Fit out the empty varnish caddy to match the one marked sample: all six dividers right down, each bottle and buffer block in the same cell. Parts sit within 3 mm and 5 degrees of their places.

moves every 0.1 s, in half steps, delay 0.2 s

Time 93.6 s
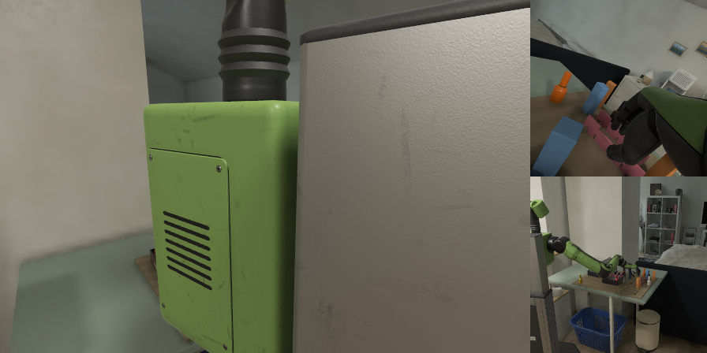C513 R518604513512595527555471578023t515528625i524566625m507566625r490540566e548566424

R508496523481528510500
R508498519481526510500
R507496513481524510500
R505496507483520509500
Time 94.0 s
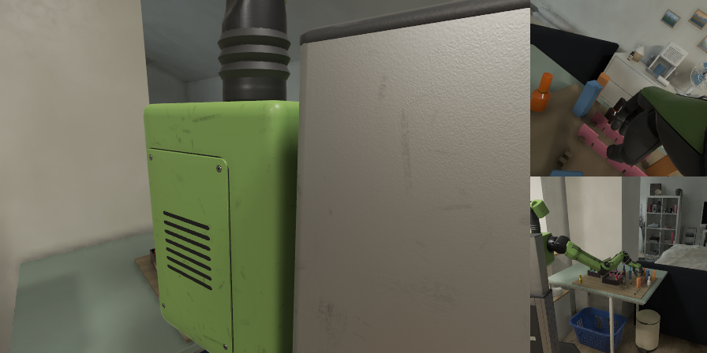C513 R519603518510599513571484569023t515528625i524566625m507566625r490540566e534564430

R504496502487514507500
R500498500490508505500
R498498500494504503500
R498498500498502502500
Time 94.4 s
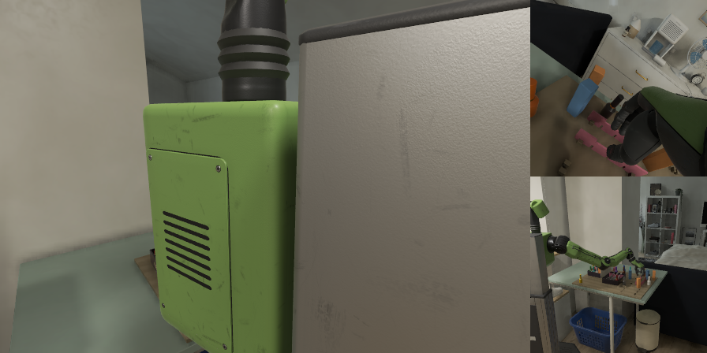C513 R520603519504600500580497560023t515528625i524566625m507566625r490540566e526559434

hold
hold
R502514500t500503499m500499500
R502528502502498500500t500507498i500497499m499497499r500500499
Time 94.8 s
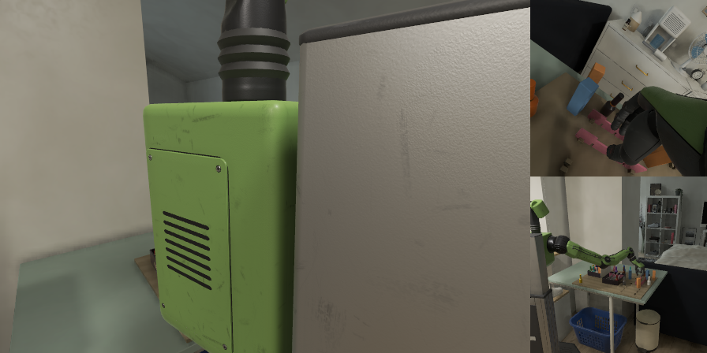C513 R520603519502600498581499559023t515528625i524566625m507566625r490540566e525559435

R502534502t500503500i500497500m500497500r499500500
R502532500500500502500t500502500i500499500m500499500r499500500
R500526500500500502500t501504499i499498500m500498499r500500498
R498520500t500503500i500496500m500495500r501500500
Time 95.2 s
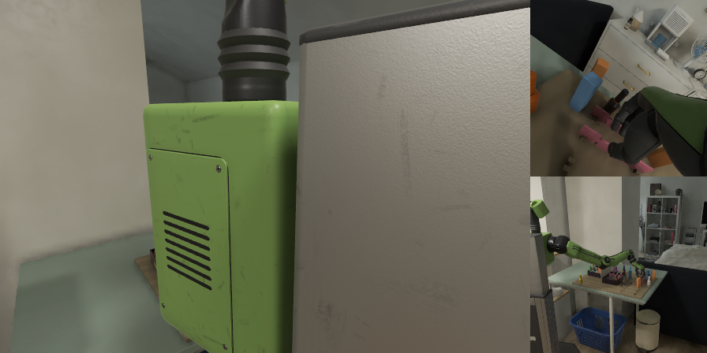C513 R520609519502600498580499560017t515532624i524563625m506563625r490540566e525560434

R500514498m500496500
R500508500t500501501i500496500m500497501
R500504500t500502500i500496500m500496500r500500501
Rt500503500i500496500m500496500
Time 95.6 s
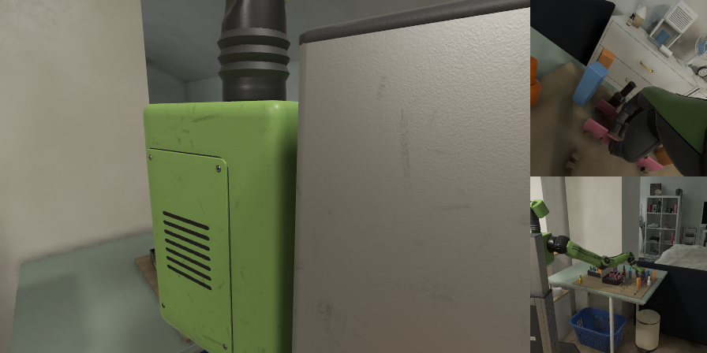C513 R520613519501600498580500560010t515535624i524560625m506560625r490540565e524561434

Rt500504500i500496500m500495500
Ri500495500m500495500
Rt500499500i500495500m500495500
Rt500501500i500499500m500499500
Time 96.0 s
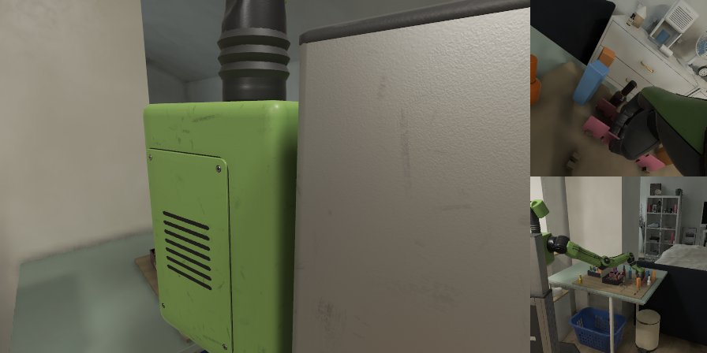C513 R520613519501600498580500560003t515537624i524555625m506555625r490540566e524561434

Rt500506498i499499499m500499499r500500499
Rt501512496i499499498m499498498r500500497
R500498500t501512496i499497498m499496497
R500490500r500500497e500490500
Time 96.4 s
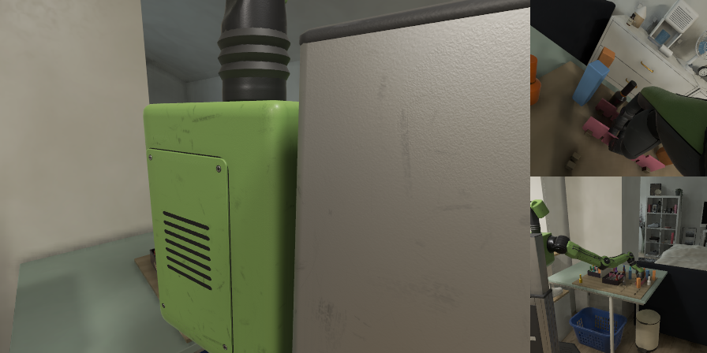C513 R520613519501600498580500560000t515538624i523553625m507553625r490540566e524561434

R500474500i499496499m500495498r500500497e500474500
R500458500e500462500
R500448500r500500497e502458500
R500452500i499495498r500500497e502460500
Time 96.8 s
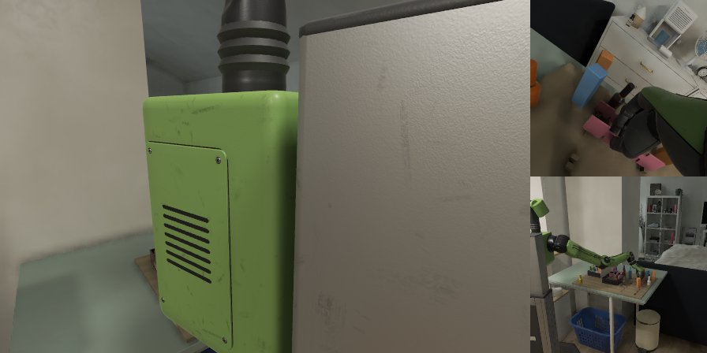C513 R520609519501600498580500560000t515540624i523554625m506553625r490540562e524556434

R500462500e500462500
R500464500r500501497e500462500
R498466498e500464498
R498478498e498470498
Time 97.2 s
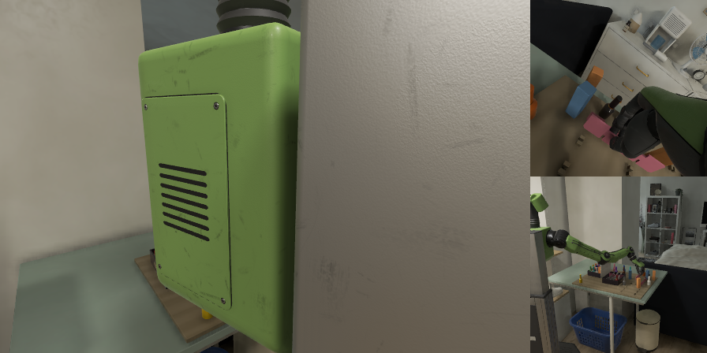C513 R520599519501600498580500560000t515539624i523553625m506553625r490540558e524547434

Rr499501499e498486498
hold
hold
hold
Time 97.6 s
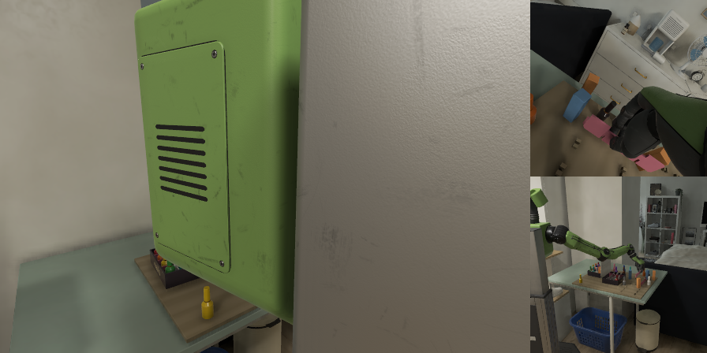C513 R520596519501600498580500560000t515539624i523553625m506553625r490542556e524544434

R500498500
R500496502504498500500t500508498i500497499r500501500
R500494504508494499500t500507498m500496498
R498488504514488495500t500506498i500498499
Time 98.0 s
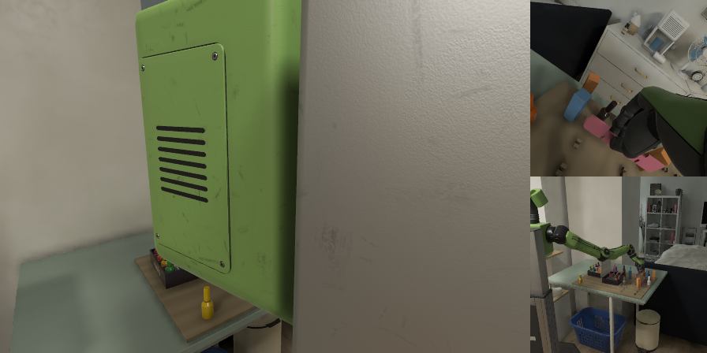C513 R520595519501600499580499560000t515539624i523553625m506553625r489542556e525544433

R492484503521482494500m500497498
R486482499523478494500t500505498
R483484492523474494500r500499501
R479488486521472494500i499498500
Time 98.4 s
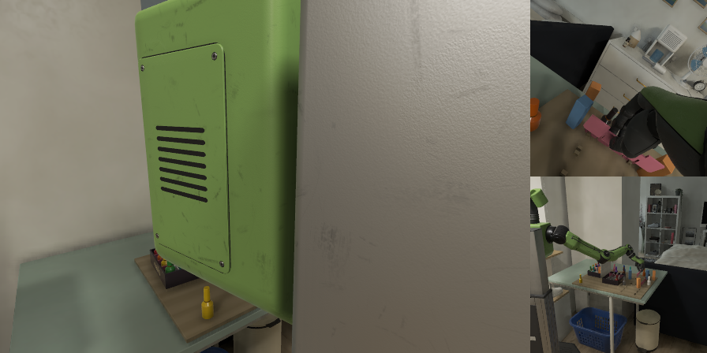C513 R518592520505599514572487569000t515539624i524554625m507553625r489543556e533548429

R476490480520470496500t500505499
R474492474518470496500r500500501
R475496466516468497500m499498499
R475498462514466497500
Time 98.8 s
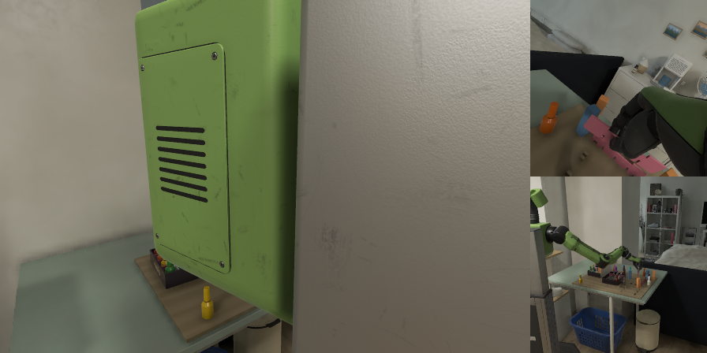C513 R514590517504596529556474579000t515539624i523554625m507553625r489542557e546551424

R475498460510466497500
R474498458508466497500r500500501
R472500455506464497500
R472500453504464496500
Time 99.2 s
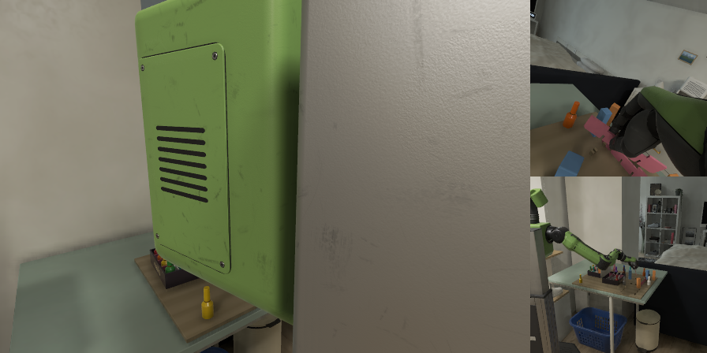C513 R509589509498592539534464587000t515539624i523554625m506553625r489542558e560546420

R474500452500464496500
R472500449498464496500
R470500449496464496500
R470502449495466493500
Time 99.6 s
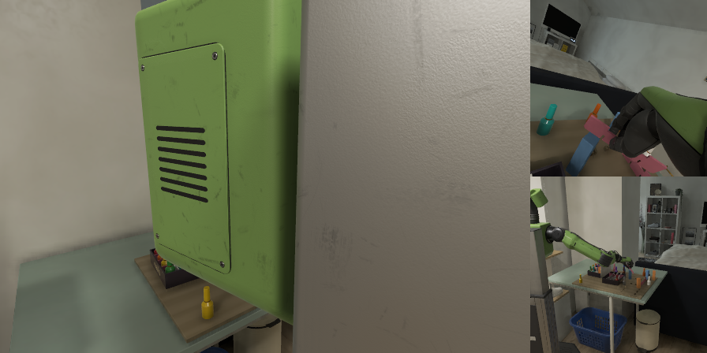C513 R502588497490591539504461592000t515539624i523554625m506553625r489542559e569534420

R472502449493466491500
R472502451493466491500e498424526
R470504451491466491500
R470506453489466491500
